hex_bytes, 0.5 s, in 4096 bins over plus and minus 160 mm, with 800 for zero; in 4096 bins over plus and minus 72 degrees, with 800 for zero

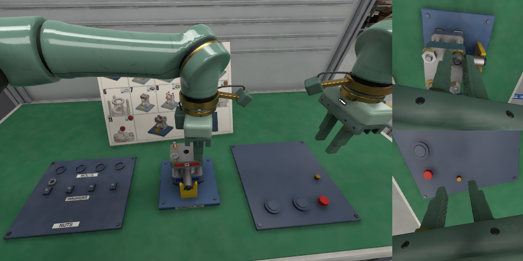R 294 288 285, 0 100 0, -8 0 100, 30. L 6 310 277, 0 100 0, -5 0 -100, 16. Base. Camera 430, 0 67 75, 100 0 0

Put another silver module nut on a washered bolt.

800800800800800800BA88057FE8017FE8049D7E82800800800
